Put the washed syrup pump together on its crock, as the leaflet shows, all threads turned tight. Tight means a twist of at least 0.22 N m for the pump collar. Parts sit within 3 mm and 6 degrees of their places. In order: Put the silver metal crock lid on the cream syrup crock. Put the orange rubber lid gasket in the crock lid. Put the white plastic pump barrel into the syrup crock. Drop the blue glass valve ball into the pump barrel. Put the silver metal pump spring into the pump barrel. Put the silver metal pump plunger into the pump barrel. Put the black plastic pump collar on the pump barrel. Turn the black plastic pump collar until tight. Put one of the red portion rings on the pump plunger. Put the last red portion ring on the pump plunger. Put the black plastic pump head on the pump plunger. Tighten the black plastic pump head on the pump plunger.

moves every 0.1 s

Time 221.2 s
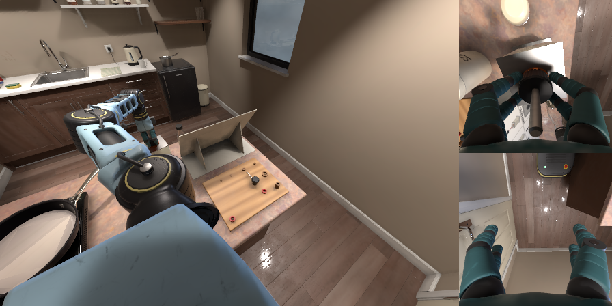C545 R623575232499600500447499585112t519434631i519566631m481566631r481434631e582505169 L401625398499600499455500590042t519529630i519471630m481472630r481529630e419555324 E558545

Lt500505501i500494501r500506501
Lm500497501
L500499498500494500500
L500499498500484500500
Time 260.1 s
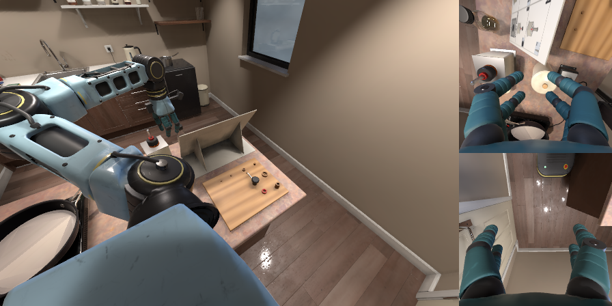C545 R623575232499600500447499585112t519434631i519566631m481566631r481434631e582506169 L442591375499600502570502429035t519526631i519474631m481475631r481525631e410537304 E558545

L555503477499490499500e503501509
L556506479500490499500
L556508480500490499500
L556508480500490499500
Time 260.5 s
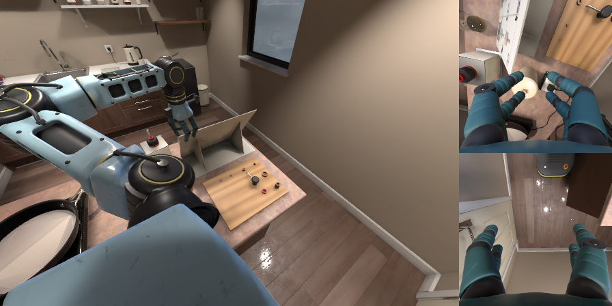C545 R623575232499600500447499585112t519434631i519566631m481566631r481434631e582505169 L461592368499600502579502438035t519526631i519474631m481475631r481525631e411537308 E558545

L555508479499490499500
L555509479499491499500
L554510479500491499500
L554511479500491499500
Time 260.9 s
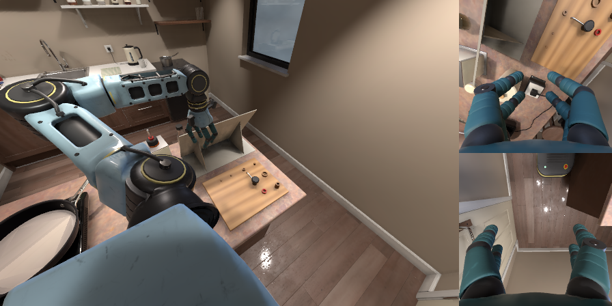C545 R623575232499600500447499585112t519434631i519566631m481566631r481434631e582505169 L478595362499600501585502447035t519526631i519474631m481475631r481525631e415537316 E558545

L553514480500490499500
L552519481500491499500
L550525483500491499500
L548530485500491499500
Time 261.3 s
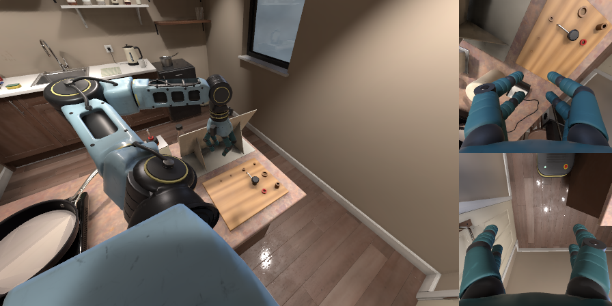C545 R623575232499600500447499585112t519434631i519566631m481566631r481434631e582505169 L495601356499600501590502456035t519526631i519474631m481475631r481525631e423540327 E558545

L546533486500491499500
L545534486500492499500
L545535485500492499500
L545535485501492499500
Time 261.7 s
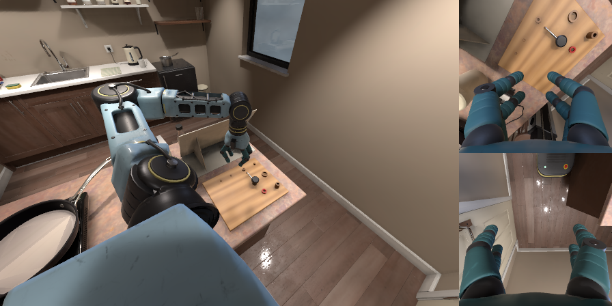C545 R623575232499600500447499585112t519434631i519566631m481566631r481434631e582505169 L509612352499600501593502465035t519526631i519474631m481475631r481525631e434547338 E558545

L546534485501491499500
L545533485501492499500
L537526487501493499500
L527520490
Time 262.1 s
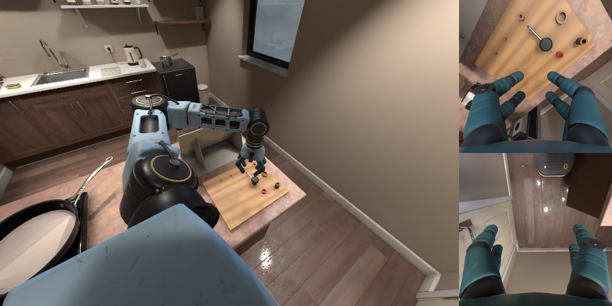C545 R623575232499600500447499585112t519434631i519566631m481566631r481434631e582505169 L522621348499600501596501472035t519526631i519474631m481475631r481525631e447558344 E558545

L519514492501497499500
L517511493e517521503
L516509494500498499500e515536498
L515511495500497499500e514551492
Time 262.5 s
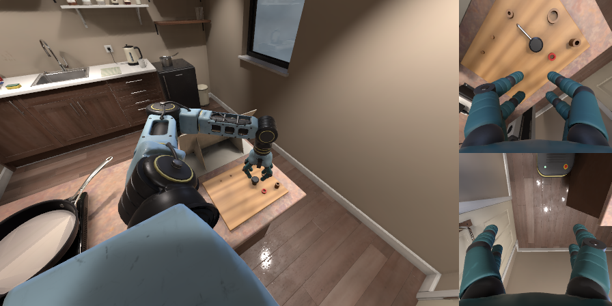C545 R623575232499600500447499585112t519434631i519566631m481566631r481434631e581505169 L529626346499600502597501476035t519526631i519474631m481475631r481525631e453564346 E558545

L518518494500495499500e519565485
L523527493500493500500e527572478
L525536493500492500500e530567475
L524543494500493500500
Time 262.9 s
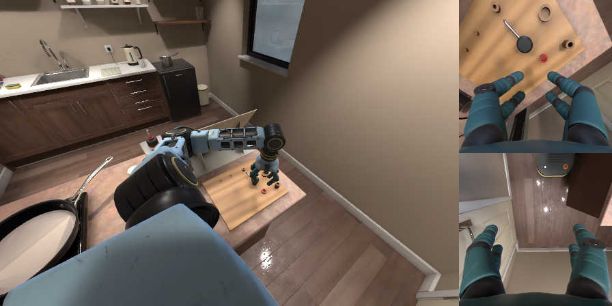C545 R623575232499600500447499585112t519434631i519566631m481566631r481434631e581505169 L537634344500600500598500481035t519526631i519474631m481475631r481525631e460585340 E558545

L518546495501495500500
L513544497501497500500
L507537498501498500500
L504528499
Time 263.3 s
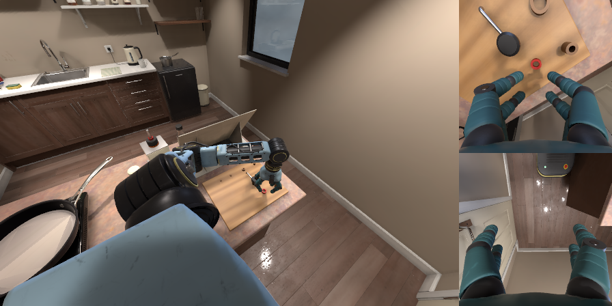C545 R623575232499600500447499585112t519434631i519566631m481566631r481434631e581505169 L542648343499600500599501487035t519526631i519474631m481475631r481525631e465594335 E558545

L502517499
hold
hold
hold
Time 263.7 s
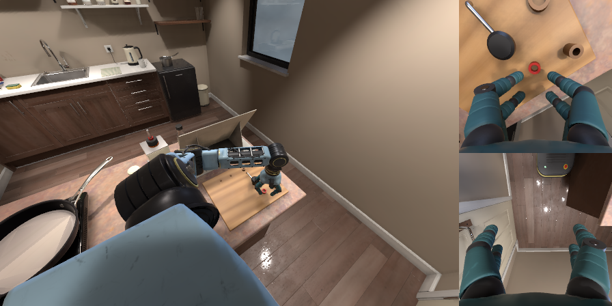C545 R623575232499600500447499585112t519434631i519566631m481566631r481434631e581505169 L542652343499600501599501487035t519526631i519474631m481475631r481525631e465595334 E558545

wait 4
L499500500
hold
hold
hold
L499501499
L499504499i500501500
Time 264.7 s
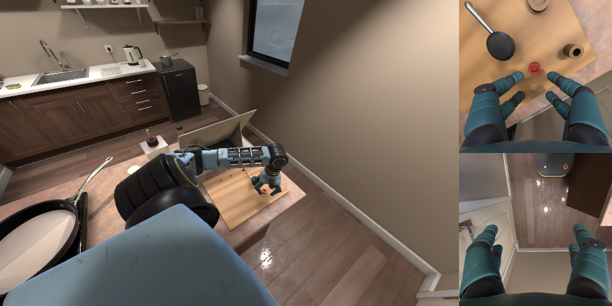C545 R623575232499600500447499585112t519434631i519566631m481566631r481434631e581505169 L542652343499600501599501487035t519526631i519474631m481475631r481525631e465595334 E558545

L498508499501500500500
L498511499t500499500r500499500
L498513499
L498514499
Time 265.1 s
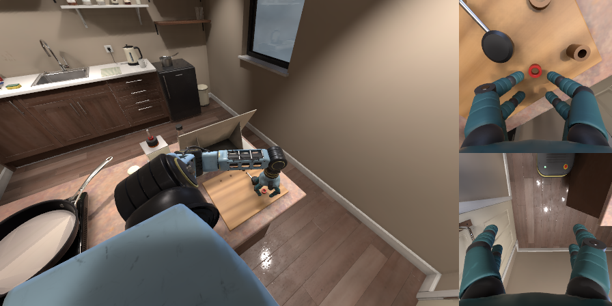C545 R623575232499600500447499585112t519434631i519566631m481566631r481434631e581505169 L542656343499600501599501487034t519525631i519475631m481475631r481525631e465596334 E558545

L498513499m500501500
L498512499
L499509499
L499506499
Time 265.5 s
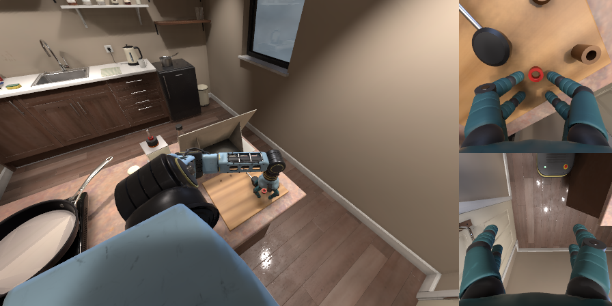C545 R623575232499600500447499585112t519434631i519566631m481566631r481434631e581505169 L542660343499600501599501487034t519525631i519475631m481475631r481524631e465597333 E558545

hold
hold
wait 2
L500501499t500497499i500503499m500502499r500497499
L500503499t500494498i500507498m500507498r500492498
